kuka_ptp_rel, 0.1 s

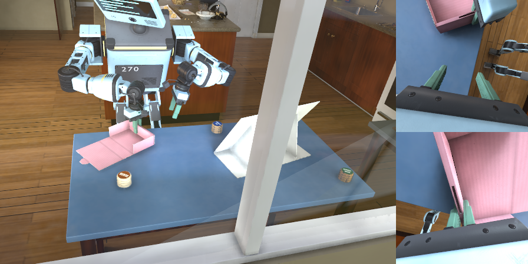R joints 114 20 -88 91 82 -89 39, 526 -53 24, 1 1 -100, 53 -85 0, 8. L joints 109 33 -65 98 88 -95 -27, 535 115 120, 0 -26 -96, -100 -1 0, 70. Torso joints 331. Base. Camera 1890 -167 882, -81 25 -53, 24 97 8

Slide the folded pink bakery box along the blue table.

R: PTP_REL {A1 -0.16, A2 0.24, A3 0.32, A4 -0.60, A5 -0.16, A6 0.04, A7 2.12}
R: GRIP(5.8)
